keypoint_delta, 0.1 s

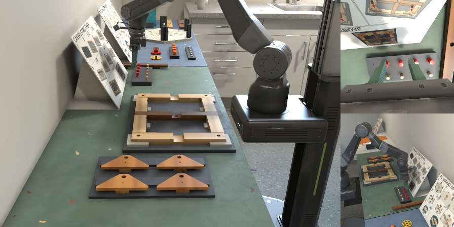R -151 469 1554, -10 99 -1, -3 1 100, 50. Base. Camera 1396, 1 42 91, 100 -2 0

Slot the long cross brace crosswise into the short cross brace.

R484500551488499500488498500 B500500500
